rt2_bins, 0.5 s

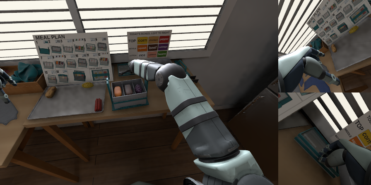R 772 -195 34, 30 -5 -95, 94 -16 30, 0, tips 13 32 104, 20 43 105, 5 44 104, -8 34 52. L 543 296 230, -1 1 -100, -100 -10 1, 54, tips 12 6 104, 13 -83 106, 5 -36 62, -8 -34 55. Base. Head -20 46. Camera 131 -26 514, 65 -23 -72, -33 -94 0

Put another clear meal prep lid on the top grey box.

0 94 138 190 126 124 130 255 127 128 128 128 128 128 128 128 128 128 128 126 128 128 128 128 128 128 85 128 128 128 128 128 128 128 128 128 128 128 128 128 128 128 128 128
